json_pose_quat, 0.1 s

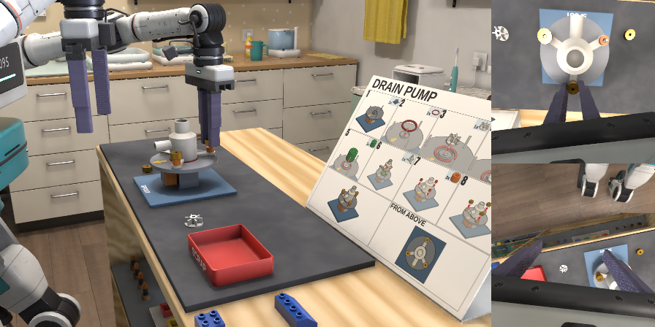R 385 -215 219, 0 0 -100, 0 100 0, 128. L 580 -19 117, 0 0 -100, -53 85 0, 22. Camera 613 -1081 416, 4 95 -32, 100 -4 0
{"right": {"position": [0.385, -0.215, 0.219], "rotation": [0.000, 0.000, 1.000, 0.000], "gripper": 0.128}, "left": {"position": [0.580, -0.019, 0.117], "rotation": [0.001, 0.277, -0.961, -0.001], "gripper": 0.022}}

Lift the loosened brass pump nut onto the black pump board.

{"right": {"position": [0.384, -0.215, 0.218]}, "left": {"position": [0.580, -0.019, 0.120], "rotation": [-0.001, 0.459, -0.889, -0.001], "gripper": 0.000}}
